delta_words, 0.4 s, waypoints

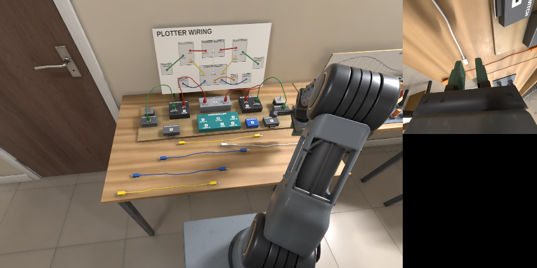R 385 609 505, 18 98 12, 7 -14 99, 24. Base. Head -7 52. Camera 693, 0 78 62, 100 0 0

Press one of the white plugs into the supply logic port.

R right 34 down 33 near 14 tipnear 8 ccw 5 tipright 2 B500500500
